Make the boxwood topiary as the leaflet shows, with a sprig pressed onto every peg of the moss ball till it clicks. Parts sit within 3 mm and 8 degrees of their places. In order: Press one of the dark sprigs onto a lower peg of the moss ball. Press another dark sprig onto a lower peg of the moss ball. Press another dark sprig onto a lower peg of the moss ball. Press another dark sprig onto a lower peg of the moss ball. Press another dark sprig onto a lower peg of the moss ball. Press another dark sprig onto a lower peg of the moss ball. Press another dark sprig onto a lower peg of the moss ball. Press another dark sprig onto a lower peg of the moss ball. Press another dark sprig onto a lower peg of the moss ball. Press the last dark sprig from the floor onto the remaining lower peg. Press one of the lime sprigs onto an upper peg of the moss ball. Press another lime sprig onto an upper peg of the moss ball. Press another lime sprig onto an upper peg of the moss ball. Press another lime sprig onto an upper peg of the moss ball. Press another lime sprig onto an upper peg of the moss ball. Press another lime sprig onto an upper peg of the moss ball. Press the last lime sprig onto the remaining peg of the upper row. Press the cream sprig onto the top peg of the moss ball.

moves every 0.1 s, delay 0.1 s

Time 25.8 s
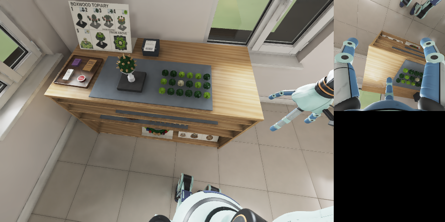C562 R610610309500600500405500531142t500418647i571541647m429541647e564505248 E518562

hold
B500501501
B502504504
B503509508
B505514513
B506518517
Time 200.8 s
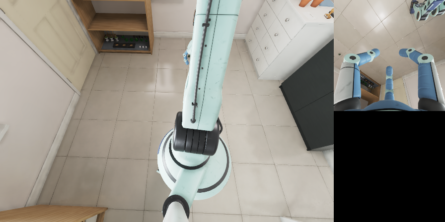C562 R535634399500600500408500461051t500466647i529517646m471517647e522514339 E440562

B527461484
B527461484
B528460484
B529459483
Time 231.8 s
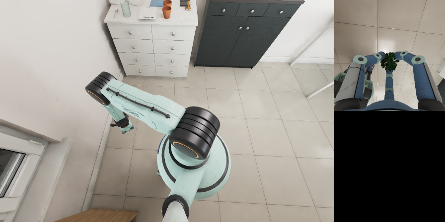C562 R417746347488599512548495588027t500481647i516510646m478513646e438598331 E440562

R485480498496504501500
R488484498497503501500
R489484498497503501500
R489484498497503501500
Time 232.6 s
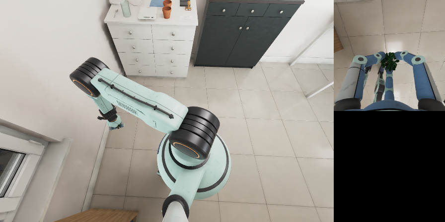C562 R404724344487599503561505579027t500481647i516510646m478513646e437580328 E440562

R480454491494509499500
R483453491494509499500
R486453490494509498500
R486451489495509498500
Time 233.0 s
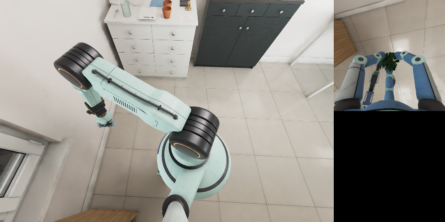C562 R397704339489599497572510569027t500481647i516510646m478513646e439564324 E440562

R488451489495509497500
R490451489495509497500
R493450488496509497500
R497451487496508496500
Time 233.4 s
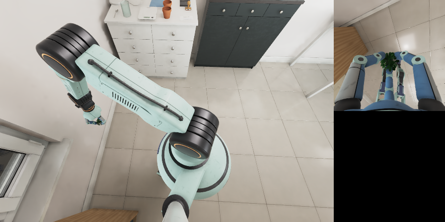C562 R393683334492599492581511558027t500481647i516510646m478513646e443549319 E440562

R499450487496509496500
R501450487497509496500
R503452487497509496500
R505453486497509495500
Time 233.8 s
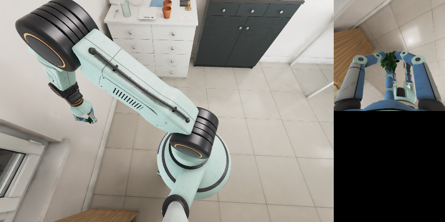C562 R394661328496599488588509546026t500481647i516511646m478513646e451535313 E440562

R507454486498509495500
R509453486499509495500
R512453486499509495500
R514453486499509494500
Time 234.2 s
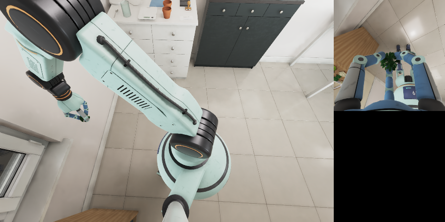C562 R398640322500599487594504533026t500481647i516511646m478513646e460523307 E440562

R515454486499509494500
R517454487500509494500
R518458488500509494500
R516465489500508495500
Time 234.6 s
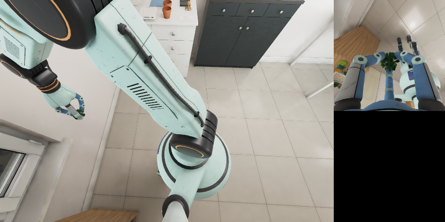C562 R405621316506599486598496519026t500481647i516511646m478513646e471513302 E440562

R513474492500506496500
R510481494500504497500
R507488497500502498500
R503495499500501499500
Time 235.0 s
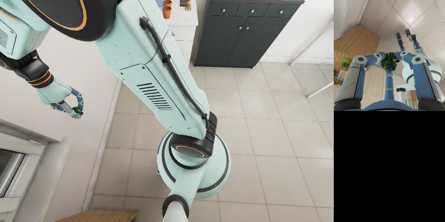C562 R410612313509599486599492513026t500481647i516511646m478513646e477509299 E440562

R500499500
hold
hold
E507499
E526495
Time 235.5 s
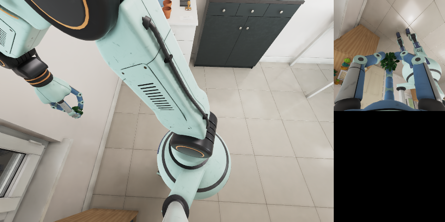C562 R410611313510599486599492512026t500481647i516511646m478513646e478509299 E440562

E556489
E589483
E619478
E640474
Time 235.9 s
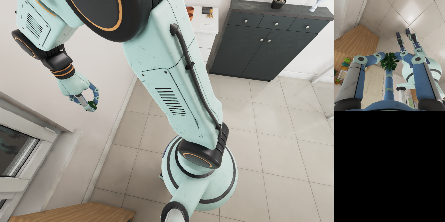C559 R433612332506599484599492487026t500481647i516511646m478513646e494510301 E455559

E651472
E652472
E642473
E622477
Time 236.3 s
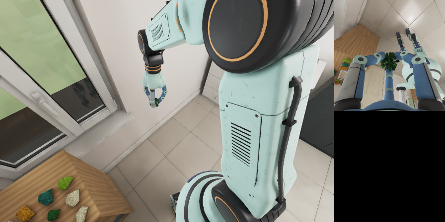C552 R504614350495599484571492430026t500481647i516511646m478513646e535512288 E491552

E593482
E558489
hold
hold
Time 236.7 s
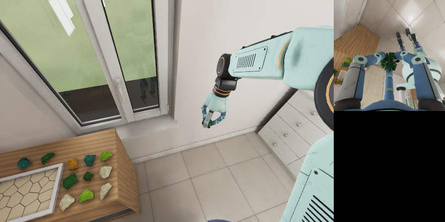C548 R549616338489599487540492408026t500481647i516511646m478513646e554513269 E514548

hold
hold
hold
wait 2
B498500501
